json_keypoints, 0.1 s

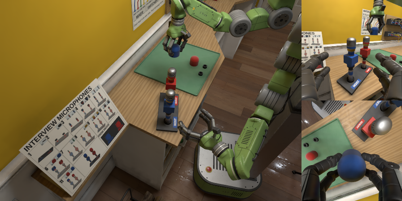R 492 -91 281, 0 0 -100, 67 74 0, 39, tips 19 -27 146, 18 27 146, -18 27 146, -18 -28 146. L 366 276 205, 70 -71 0, -71 -70 0, 100, tips 19 58 147, 18 -58 146, -18 -58 147, -18 58 147. Base. Camera 435 830 946, 12 -64 -76, -98 -20 0
{"right": {"points": [491.7, -90.0, 401.3, 472.5, -112.2, 281.3, 511.9, -68.9, 281.3], "thumb": [19.1, -27.1, 146.0], "index": [18.4, 27.5, 145.9], "middle": [-18.4, 27.5, 145.8], "ring": [-18.4, -27.5, 146.2]}, "left": {"points": [281.4, 361.3, 205.2, 322.8, 233.6, 205.3, 408.3, 317.8, 205.0], "thumb": [18.8, 58.3, 146.8], "index": [18.4, -57.8, 146.5], "middle": [-18.4, -58.0, 146.8], "ring": [-18.4, 58.5, 146.7]}, "base": [0.0, 0.0, 0.000]}

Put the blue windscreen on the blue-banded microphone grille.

{"right": {"points": [486.4, -45.4, 417.7, 471.7, -61.5, 297.7, 501.1, -29.3, 297.7], "thumb": [18.5, -9.7, 140.5], "index": [18.4, 2.4, 137.4], "middle": [-18.4, 2.5, 137.3], "ring": [-18.4, -2.0, 137.6]}, "left": {"points": [281.3, 361.1, 205.4, 322.7, 233.4, 205.4, 408.3, 317.7, 205.2], "thumb": [18.9, 58.3, 146.8], "index": [18.4, -57.9, 146.8], "middle": [-18.4, -58.5, 146.7], "ring": [-18.4, 58.2, 146.7]}, "base": [0.1, 0.1, 0.000]}
